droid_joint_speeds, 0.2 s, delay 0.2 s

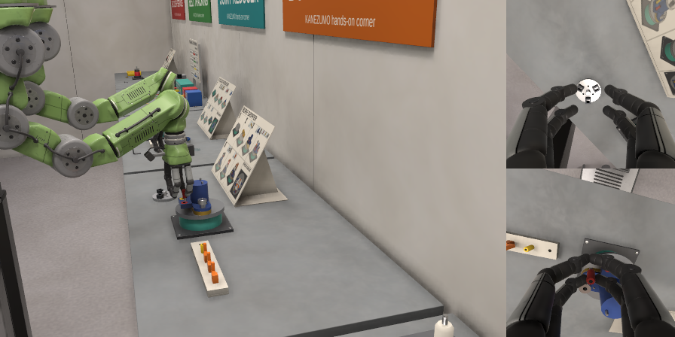R joints -22 -18 60 70 121 146 39, 438 -52 139, 0 0 -100, -25 97 0, 0, tips 19 -7 144, 18 5 144, -18 12 145, -18 -12 146. L joints 20 -21 74 57 124 142 -111, 452 335 160, 0 0 -100, 81 -58 0, 39, tips 18 28 147, 18 -27 146, -18 -28 146, -18 28 147. Torso joints 844. Base. Camera 304 -1471 645, 23 93 -30, 97 -25 -3

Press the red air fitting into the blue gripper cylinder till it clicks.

[-0.06, 0.04, -0.22, 0.10, 0.16, -0.24, 0.12, 1.00, 0.000, 0.000, 0.000, 0.000, 0.000, 0.000, 0.000, 0.000, 0.000, 0.000, 0.000, 0.000, 0.00, -0.01, 0.00, 0.01, 0.00, 0.00, 0.00, 0.69, 0.000, 0.000, 0.000, 0.000, 0.000, 0.000, 0.000, 0.000, 0.000, 0.000, 0.000, 0.000, 0.001, 0.000, 0.000, 0.00]
